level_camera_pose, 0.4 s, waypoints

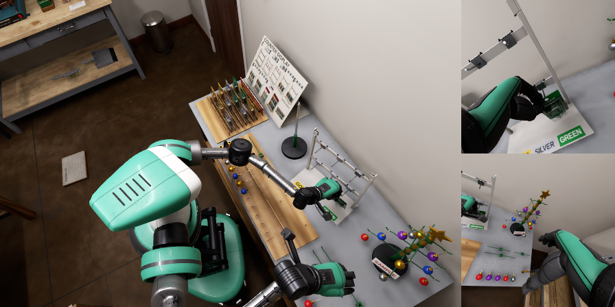R 141 868 101, 0 100 0, 99 0 12, 96, tips 15 -12 123, 21 106 124, 4 106 125, -13 107 122, -28 104 102. L 283 1161 445, 35 93 7, -75 32 -58, 0, tips 15 -41 124, 23 -54 125, 7 -52 125, -10 -42 56, -22 -41 51. Base. Camera 1301, -11 86 50, 99 13 0
R535717275500600500599500512096t500500500i500500500m500500500r500500500l500500500 L571790361535593507425532442000t500500500i500500500m500500500r500500500l500500500 B500500500

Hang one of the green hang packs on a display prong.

L574791364535593508425533443000t501487495i499505498m499506497l501500500
